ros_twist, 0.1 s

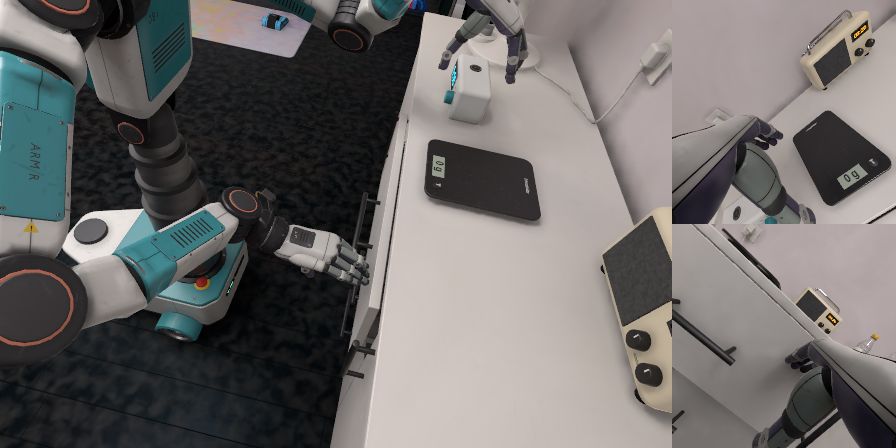R 465 -210 117, 47 -1 -88, 88 4 47, 93, tips 15 -10 122, 21 103 119, 4 106 123, -14 109 118, -28 101 99. L 622 56 420, 0 0 -100, -100 0 0, 93, tips 15 10 122, 21 -103 119, 4 -105 123, -13 -106 119, -28 -101 98. Camera 471 -586 738, -4 61 -79, 97 20 11

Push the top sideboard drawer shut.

right_twist: {linear: {x: 0.072, y: 0.004, z: 0.003}, angular: {x: 0.00, y: 0.00, z: 0.00}}
right_gripper: {position: 0.093}
right_thumb: {thumb_x: 0.000, thumb_y: 0.000, thumb_z: 0.000}
right_index: {index_x: 0.000, index_y: 0.000, index_z: 0.000}
right_middle: {middle_x: 0.000, middle_y: -0.012, middle_z: 0.003}
right_ring: {ring_x: 0.007, ring_y: -0.011, ring_z: 0.003}
right_little: {little_x: 0.000, little_y: 0.000, little_z: 0.000}
left_twist: {linear: {x: 0.000, y: 0.000, z: 0.000}, angular: {x: 0.00, y: 0.00, z: 0.00}}
left_gripper: {position: 0.093}
left_thumb: {thumb_x: 0.000, thumb_y: 0.000, thumb_z: 0.000}
left_index: {index_x: 0.000, index_y: 0.000, index_z: 0.000}
left_middle: {middle_x: 0.000, middle_y: 0.000, middle_z: 0.000}
left_ring: {ring_x: 0.000, ring_y: 0.000, ring_z: 0.000}
left_little: {little_x: 0.000, little_y: 0.000, little_z: 0.000}
